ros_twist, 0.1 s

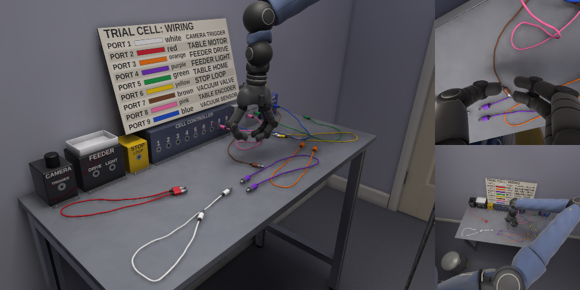R 589 -412 77, 4 3 -100, -73 -68 -5, 19, tips 0 -21 158, 15 20 160, -15 20 160. Camera 329 552 505, 33 -85 -41, -93 -36 0

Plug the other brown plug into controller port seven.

twist: {linear: {x: -0.086, y: 0.079, z: -0.013}, angular: {x: -0.07, y: 0.07, z: 1.46}}
gripper: {position: 0.019}
thumb: {thumb_x: 0.000, thumb_y: 0.000, thumb_z: 0.000}
index: {index_x: 0.000, index_y: 0.000, index_z: 0.000}
middle: {middle_x: 0.000, middle_y: 0.000, middle_z: 0.000}
